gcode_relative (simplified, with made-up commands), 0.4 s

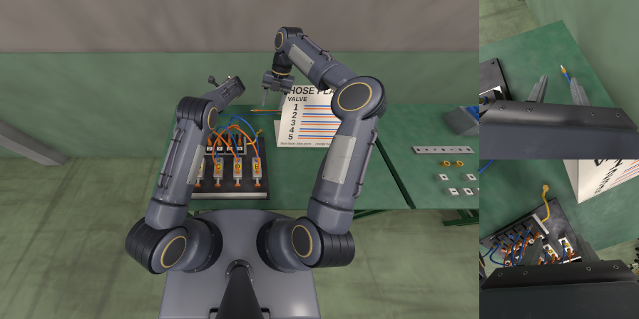R 575 -138 245, -21 9 -97, -38 -92 0, 62. L 715 149 120, 33 60 -73, 87 -50 -1, 42. Base. Head 0 60. Camera 42 -1 715, 50 0 -87, 0 -100 0

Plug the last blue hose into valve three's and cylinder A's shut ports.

T1 G91 G1 X-0.3 Y-0.3 Z0.0
T2 G91 G1 X24.8 Y9.1 Z-48.9 A4.6 B-2.7 C-5.7 S42.3
